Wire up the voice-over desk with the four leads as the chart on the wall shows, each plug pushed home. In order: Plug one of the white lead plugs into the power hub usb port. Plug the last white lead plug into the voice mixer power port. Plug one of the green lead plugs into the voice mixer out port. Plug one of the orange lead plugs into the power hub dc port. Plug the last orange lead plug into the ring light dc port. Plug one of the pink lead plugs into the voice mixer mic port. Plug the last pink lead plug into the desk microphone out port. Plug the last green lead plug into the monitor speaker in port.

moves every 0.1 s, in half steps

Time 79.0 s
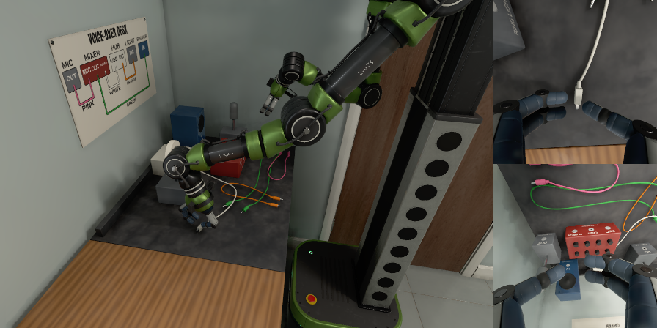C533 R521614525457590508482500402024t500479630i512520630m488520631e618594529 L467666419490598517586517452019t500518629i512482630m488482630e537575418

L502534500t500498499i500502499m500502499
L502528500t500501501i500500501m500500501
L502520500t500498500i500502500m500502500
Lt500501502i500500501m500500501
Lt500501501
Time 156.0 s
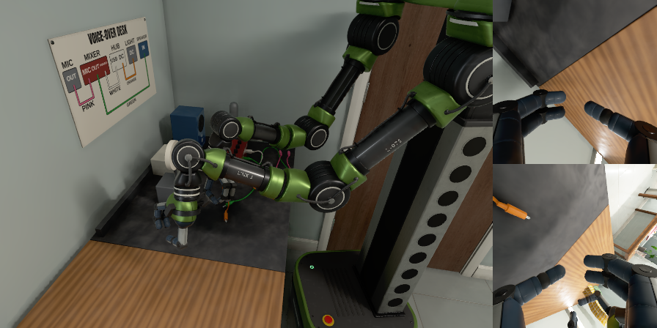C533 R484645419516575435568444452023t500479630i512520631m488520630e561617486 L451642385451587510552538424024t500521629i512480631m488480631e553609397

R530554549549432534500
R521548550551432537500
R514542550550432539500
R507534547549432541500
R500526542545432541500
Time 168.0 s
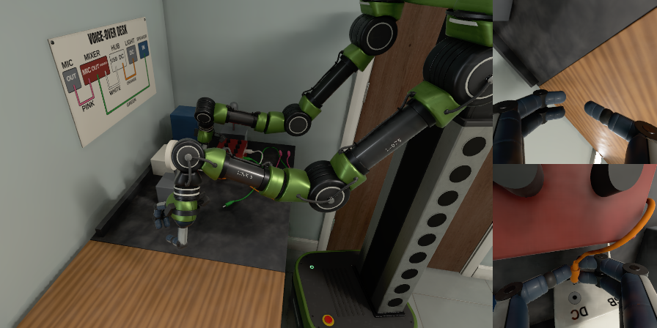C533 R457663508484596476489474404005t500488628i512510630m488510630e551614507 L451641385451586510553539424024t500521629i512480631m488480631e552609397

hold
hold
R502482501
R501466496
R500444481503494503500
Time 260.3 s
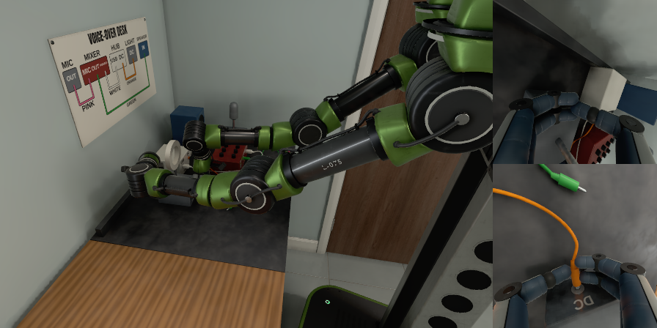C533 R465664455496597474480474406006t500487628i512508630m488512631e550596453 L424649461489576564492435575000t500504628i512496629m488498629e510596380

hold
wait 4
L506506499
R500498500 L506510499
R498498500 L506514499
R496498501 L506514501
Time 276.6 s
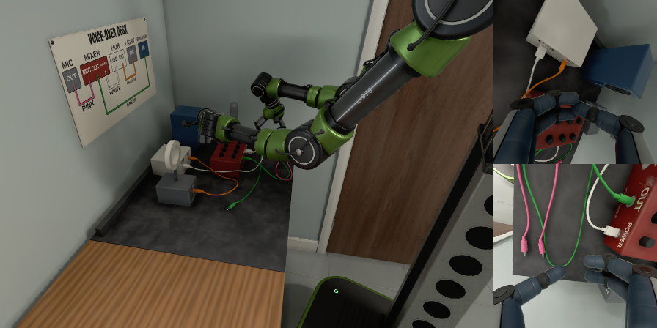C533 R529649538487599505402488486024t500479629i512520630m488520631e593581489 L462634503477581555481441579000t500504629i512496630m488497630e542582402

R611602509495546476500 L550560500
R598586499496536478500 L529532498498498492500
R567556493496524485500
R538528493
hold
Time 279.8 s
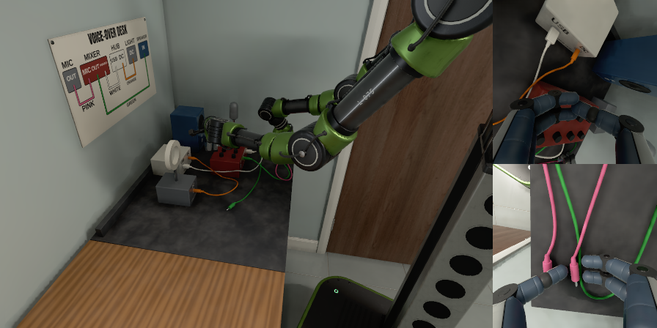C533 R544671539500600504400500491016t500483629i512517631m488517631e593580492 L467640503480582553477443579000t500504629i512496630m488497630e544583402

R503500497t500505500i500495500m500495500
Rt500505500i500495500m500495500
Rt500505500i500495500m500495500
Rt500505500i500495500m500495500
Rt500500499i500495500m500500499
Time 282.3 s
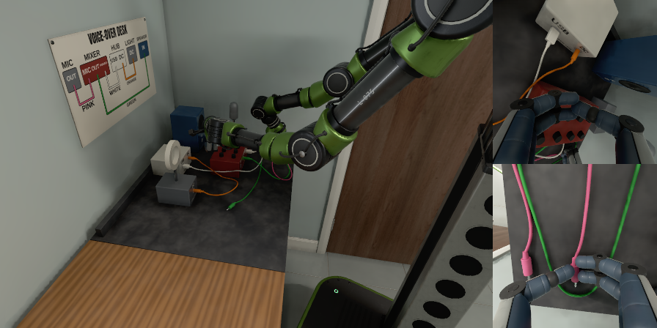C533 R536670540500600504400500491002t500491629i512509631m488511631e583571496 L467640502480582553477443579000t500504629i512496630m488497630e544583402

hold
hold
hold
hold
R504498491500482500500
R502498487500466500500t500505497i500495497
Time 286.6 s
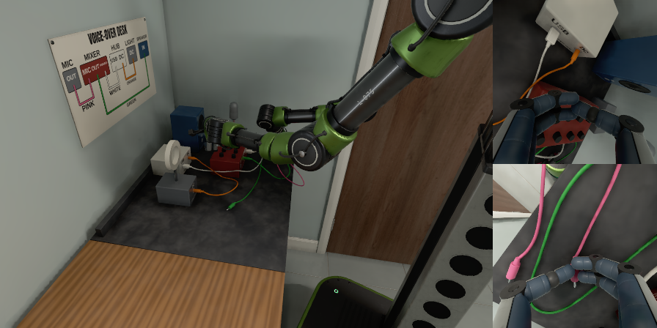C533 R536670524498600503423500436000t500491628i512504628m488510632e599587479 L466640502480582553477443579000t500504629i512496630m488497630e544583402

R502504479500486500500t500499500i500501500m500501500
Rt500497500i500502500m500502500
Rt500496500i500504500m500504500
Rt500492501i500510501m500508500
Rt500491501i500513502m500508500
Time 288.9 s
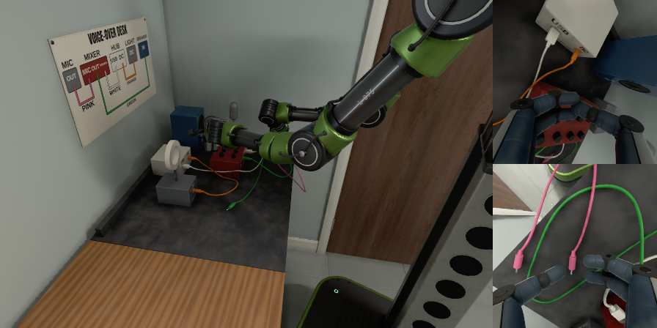C533 R536663521498600502426500432023t500479630i512520630m488520631e603589476 L466640502480582553477443579000t500504629i512496630m488497630e544583402

R500542513494538495500t500501500i500499500m500499500
R500544508497528497500t500503499i500498500m500498500
R501542504t500500501
R504538501t500501500
R504526499t500502501i500497501m500497501
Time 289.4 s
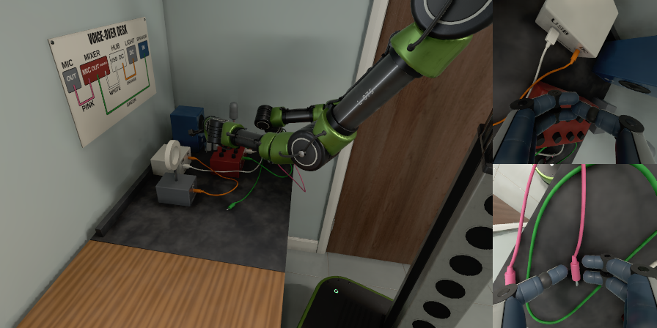C533 R536671523500600500416500446019t500482629i512518630m488517630e596585481 L466640503480582553477443579000t500504629i512496630m488497630e544583402

Rt500504501i500496501m500496501
Rt500504501i500495500m500495500
Rt500504501i500495500m500495500
Rt500504501i500495500m500495500
Rt500498501i500495500m500499500
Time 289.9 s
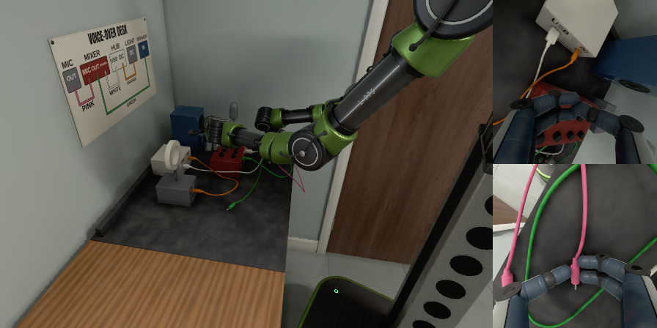C533 R536672523500600501415500447008t500487628i512512630m488513631e595584481 L467639502480582553477443579000t500504629i512496630m488497630e544583402

Rt500499501i500499500
Rt500501500i500498499m500498499
Rt500504499i500497498m500496498
Rt500506498i500496498m500495498
hold
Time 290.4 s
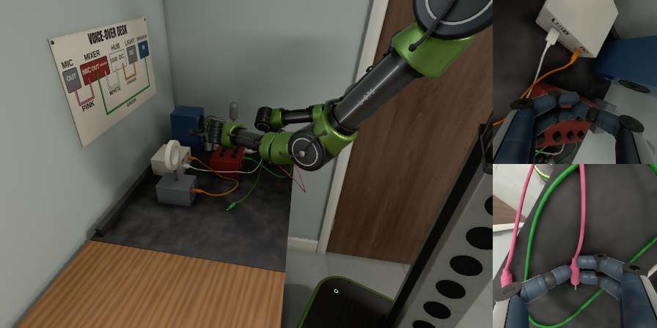C533 R536672523500600501415500447006t500488628i512510630m488511630e595584481 L466640502480582553477443579000t500504629i512496630m488497630e544583402

hold
R503496497
R503486497
R503472497
R501458498
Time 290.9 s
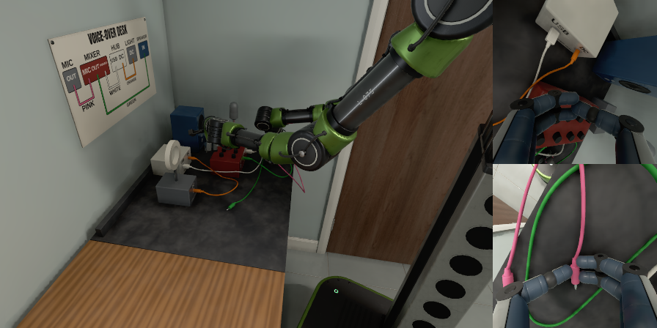C533 R536671523500600500415500447005t500488628i512510630m488511631e596585481 L466640503480582553477443579000t500504629i512496630m488497630e544583402

R501450498
R501450498
R502462499
R502478499
hold
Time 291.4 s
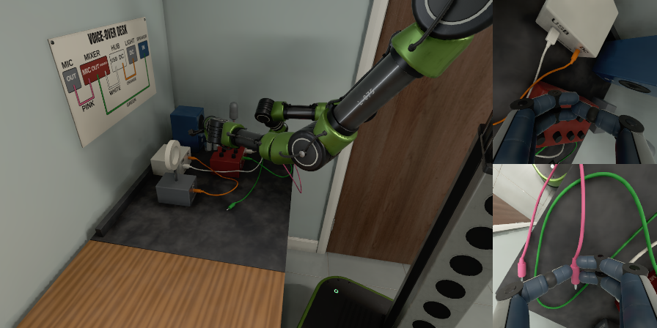C533 R536663522500600500416500446005t500488628i512510630m488511631e598586480 L466640502480582553477443579000t500504629i512496630m488497630e544583402

hold
hold
hold
hold
hold
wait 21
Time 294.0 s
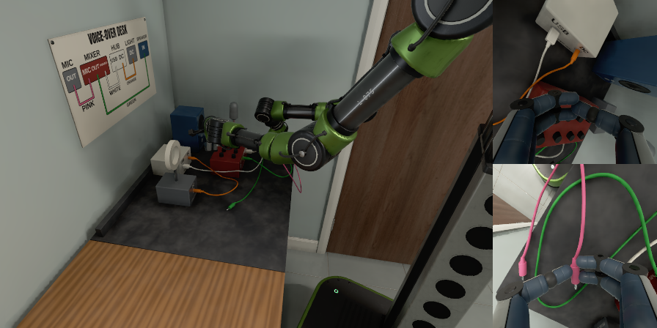C533 R536663522500600500416500446005t500488628i512510630m488511631e599586480 L466640502480582553477443579000t500504629i512496630m488497630e544583402

hold
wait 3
R489478491498478499500
R475460480497456497500
R462448469495440497500
R455450459496434499500
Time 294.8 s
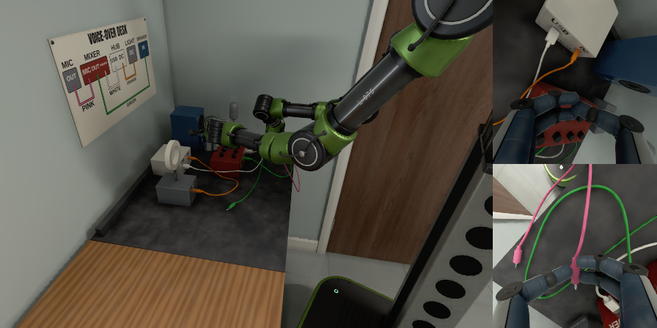C533 R532658520501600498429500430005t500488628i512510630m488511631e599587478 L466640503480582553477443579000t500504629i512496630m488497630e544583402

R449462446494432502500
R444474435493434504500
R440486424491436505500
R437494419489440505500
R441504419487444506500
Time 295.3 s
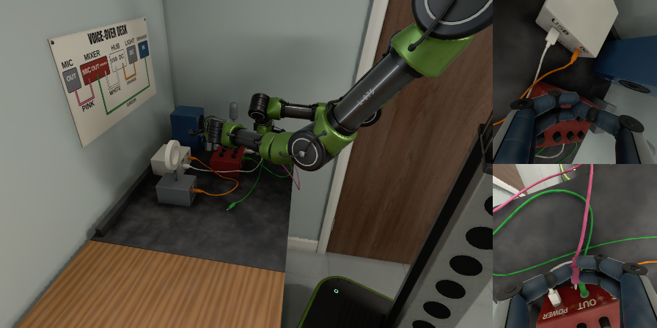C533 R520654507501600493465494407005t500489628i512510630m488511631e598587473 L466640502480582553477443579000t500504629i512496630m488497630e544583402

R448516428485452506500
R457526440485462506500
R465534452487472506500
R474540468490482503500
R480540481494490502500
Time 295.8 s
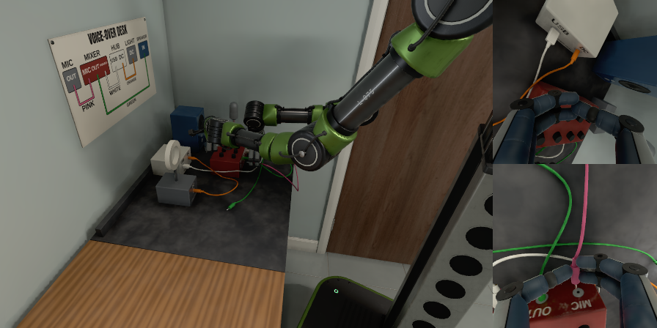C533 R512660497500599485487485402005t500489628i512510630m488511631e594585471 L466640502480582553477443579000t500504629i512496630m488497630e544583402

R487528491
R494516495
hold
hold
hold
hold
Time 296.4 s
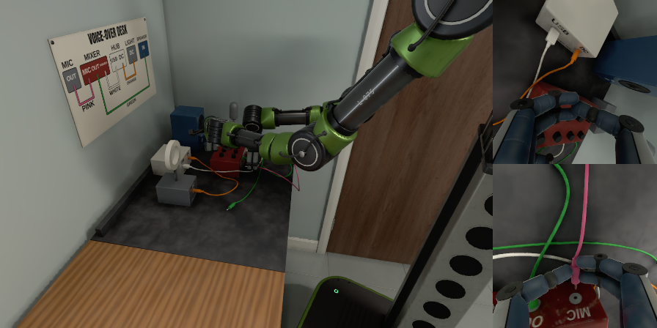C533 R511663496500599484488485402005t500489628i512510630m488511631e591584472 L466640502480582553477443579000t500504629i512496630m488497630e544583402

hold
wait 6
R492496500500502500500 L501508504500502500500
R484494503499504498500 L498518509
R480494504 L496528514
R482498503 L494532516500502500500
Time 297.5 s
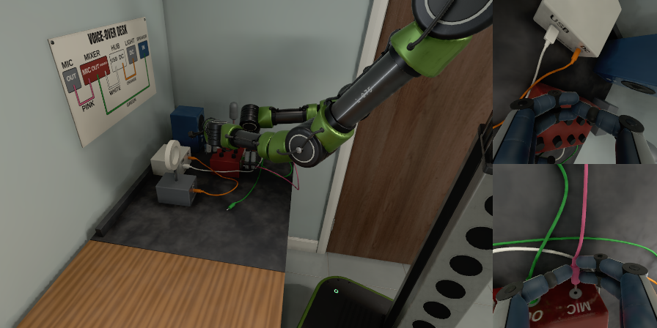C533 R508662496501599484486484402005t500489628i512510630m488511631e588582472 L466643504481582553478443579000t500504629i512496630m488497630e542582403

R488502501 L494530516500502500500
R492504502 L496530514500502500500
R494504502 L498520509500502500500
R492500502
R492498502 L502508501
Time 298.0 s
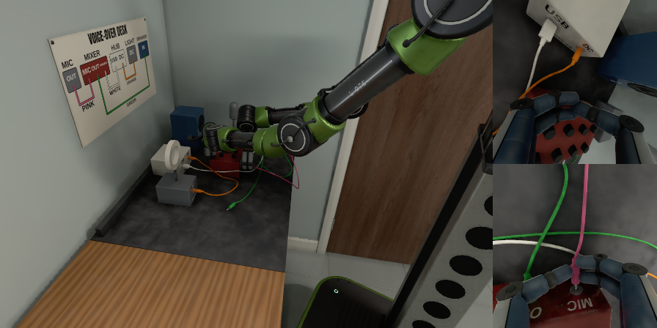C533 R506663497501599484486484402004t500489628i512509630m488511631e585580473 L465648506482582554479443580000t500504629i512496630m488497630e537577408

R492496502 L502508499
Rt500504498m500494497
Ri500496498 L501504498
hold
Rt500504498
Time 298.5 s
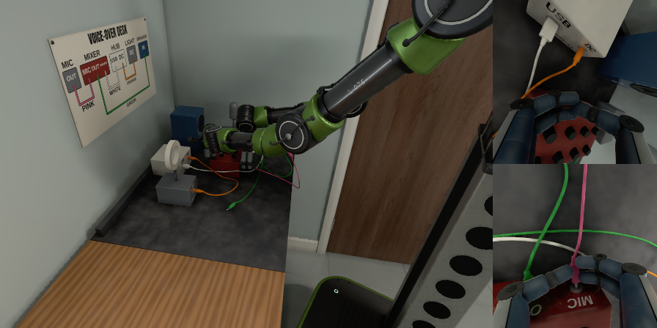C533 R506663497501599484486484402003t500490628i512509630m488511631e584579473 L465649506482582554479443580000t500504629i512496630m488497630e536576409

hold
hold
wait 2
L502498499
R498494499 L502500499
R498492499 L502502499
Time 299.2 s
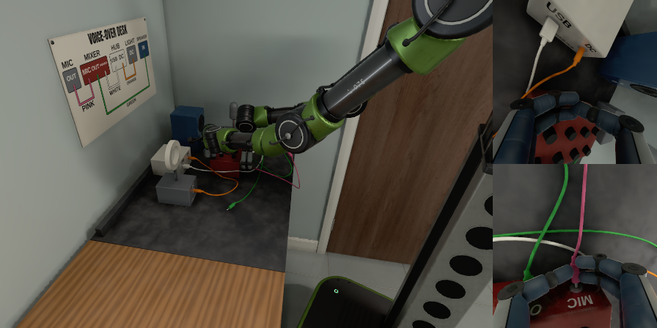C533 R506663497501599484486484402003t500490628i512509630m488511631e584579473 L465649506482582554479443580000t500504629i512496630m488497630e536576409

R498490499 L504504499
L504504499
R498494501 L503504497
R496496501
R496496501 L501504498t500498499
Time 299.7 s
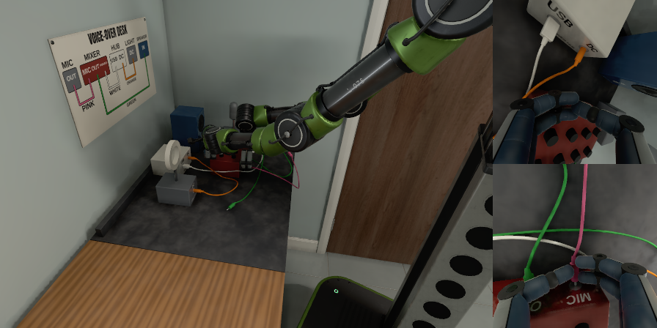C533 R505662497501599484486484402002t500490627i512509630m488510630e584579473 L465650506482582554479443580000t500504629i512496630m488498630e536575410

hold
hold
hold
hold
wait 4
R500496500t500502499m500496498
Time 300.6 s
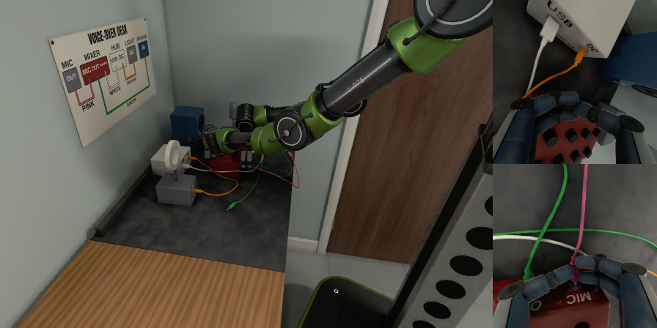C533 R505662497501599484486484402002t500490627i512509630m488510631e583579473 L465650506482583553478444580000t500504629i512497630m488499629e535574410

Rt500501500i500499500m500499500
Rt500499500i500501500m500501500
Rt500498500i500502500m500502500
Rt500496500i500504500m500504500
Rt500495500i500505500m500505500
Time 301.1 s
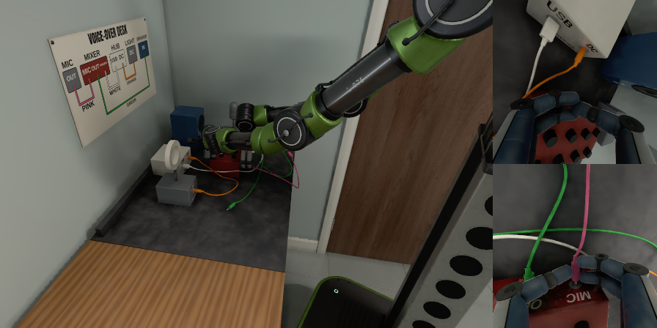C533 R505662497501599484486484402007t500488627i512512631m488513631e584579473 L465650507482583553478444580000t500504629i512497630m488499629e535574410

Rt500492501i500510500m500507500
R502500499i500510500
Rt500495502i500505500
Ri500501500
R502500499501502504500
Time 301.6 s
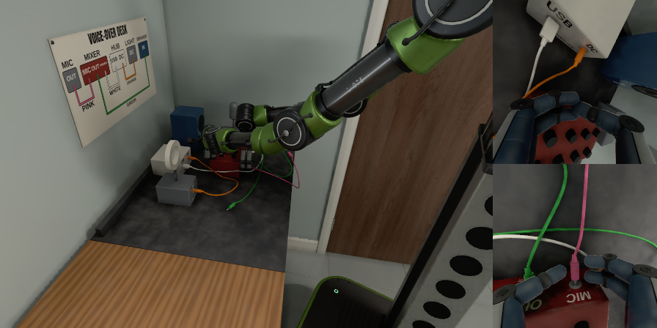C533 R505662497501599484486484402022t500480629i512520631m488519631e584579473 L464650507482583553478444580000t500504629i512497630m488499629e535574410

R504504499504508520500
R508508500509514537500
R510512499508512535500
R510512499
R504508499503504512500
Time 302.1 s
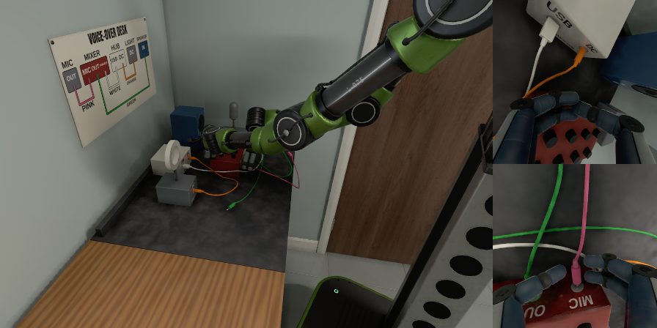C533 R506664497483598489483486403022t500480630i512520631m488519631e594586471 L464650507482583553479444580000t500504629i512497630m488499629e535574410

R502506499
hold
hold
hold
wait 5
R500498500498500494500
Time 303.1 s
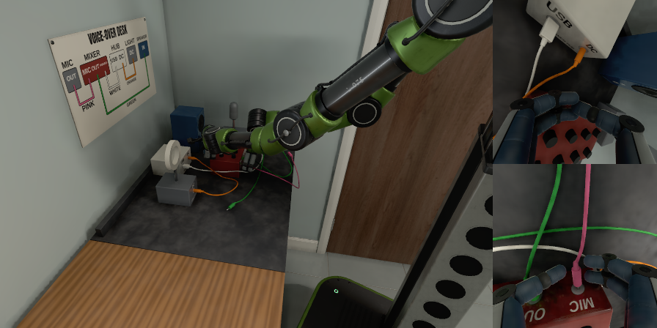C533 R506665497482598490482486403022t500480630i512520631m488519631e595586471 L464650507482583553479444580000t500504629i512497630m488499629e535574410

R499496498497502490500t500504500i500496500m500495500
Rt500505500i500495500
Rt500505500i500495500m500495500
Rt500505500i500495500m500495500
Rt500505500i500495500m500495500
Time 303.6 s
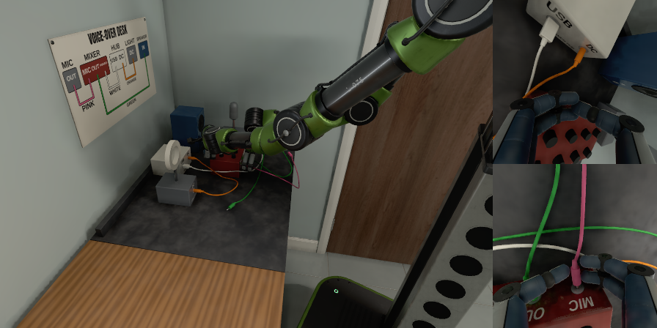C533 R506664497486598489481486403011t500485630i512515631m488514631e592585471 L464650507482583553479444580000t500504629i512497630m488499629e535574410

Rt500505500i500495500m500495500
Rt500500499i500495500m500500499
Rt500499499i500495500
Rt500503498i500499499m500497498
Rt500506497i500499498m500495498
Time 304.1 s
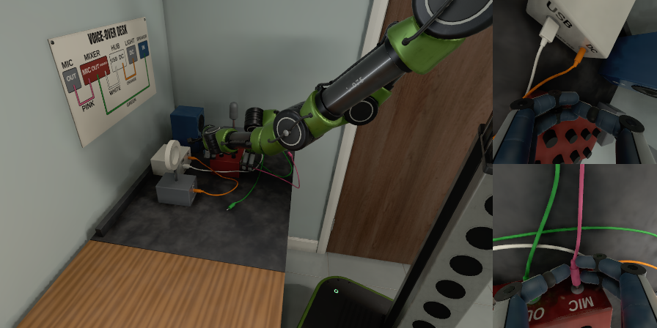C533 R506664497486598488481486403008t500486630i512509631m488513631e592585471 L464650507482583553479444580000t500504629i512497630m488499629e535574410

Rt500508496i500497497m500494497
Rt500508496m500493497
hold
hold
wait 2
R502496499500500492500t500508496i500495498m500493497 L505508496
